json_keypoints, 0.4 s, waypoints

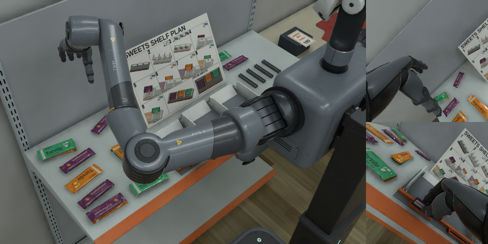R 335 147 41, 7 2 -100, 100 6 7, 0, tips 17 39 123, 24 54 125, 6 53 124, -14 42 56. L 587 400 398, 1 0 -100, -98 18 -1, 96, tips 17 13 122, 29 -106 123, 6 -107 125, -18 -107 121. Base. Camera -307 838 1194, 50 -47 -73, -66 -75 3
{"right": {"points": [325.9, 143.7, 160.8, 324.6, 146.1, 40.4, 344.5, 147.2, 41.8], "thumb": [16.7, 38.8, 122.7], "index": [24.1, 54.1, 124.6], "middle": [5.6, 53.4, 123.7], "ring": [-13.5, 42.4, 56.2]}, "left": {"points": [586.3, 400.1, 518.2, 530.2, 410.3, 397.7, 644.3, 389.9, 398.6], "thumb": [16.9, 12.7, 121.9], "index": [29.1, -106.0, 123.5], "middle": [5.6, -106.9, 124.6], "ring": [-18.0, -107.0, 121.0]}, "base": [0.0, 0.0, 0.000]}

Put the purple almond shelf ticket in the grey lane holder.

{"right": {"points": [326.0, 143.8, 161.4, 323.1, 146.1, 40.9, 346.3, 147.4, 42.6], "thumb": [16.8, 36.2, 123.0], "index": [24.1, 56.3, 124.8], "middle": [5.6, 55.5, 124.0], "ring": [-13.4, 42.5, 56.1]}, "left": {"points": [586.4, 399.8, 518.2, 530.2, 410.1, 397.8, 644.4, 389.7, 398.7], "thumb": [16.8, 12.6, 122.0]}, "base": [-0.1, 0.0, 0.000]}
